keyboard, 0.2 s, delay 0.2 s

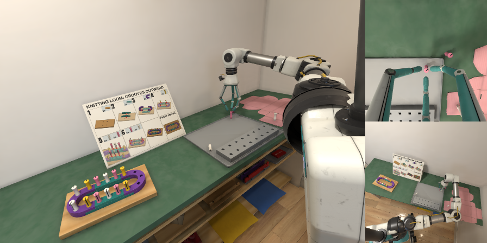R 244 399 930, 0 100 0, 100 0 6, 27, tips 0 -20 200, 17 10 200, -17 10 200. Base. Camera 1271, -5 44 90, 99 11 0

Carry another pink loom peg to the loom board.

> f9 e4
